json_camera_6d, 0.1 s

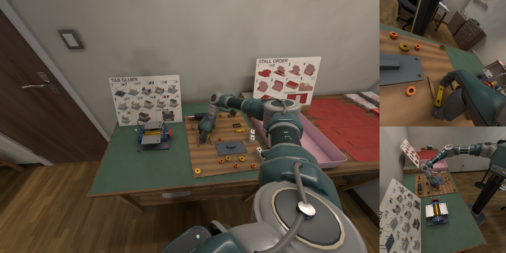R 103 57 760, 0 68 73, -59 59 -55, 63, tips 15 8 125, 24 85 126, 6 86 125, -10 40 66, -21 39 60. Base. Head -30 47. Camera 620, 0 -68 -73
{"arm": {"position": [0.103, 0.057, 0.760], "rotation": [0.806, 0.436, -0.400, -0.592, 0.592, -0.547], "gripper": 0.063, "thumb": [0.015, 0.008, 0.125], "index": [0.024, 0.085, 0.126], "middle": [0.006, 0.086, 0.125], "ring": [-0.010, 0.040, 0.066], "little": [-0.021, 0.039, 0.060]}, "base": [0.000, 0.000, 0.000], "head": [-0.527, 0.820]}

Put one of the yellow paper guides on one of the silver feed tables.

{"arm": {"position": [0.104, 0.057, 0.759], "rotation": [0.806, 0.436, -0.400, -0.592, 0.592, -0.546], "gripper": 0.062, "thumb": [0.015, 0.009, 0.125], "index": [0.024, 0.085, 0.126], "middle": [0.006, 0.085, 0.125], "ring": [-0.010, 0.040, 0.066], "little": [-0.021, 0.039, 0.060]}, "base": [0.000, 0.000, 0.000], "head": [-0.527, 0.820]}
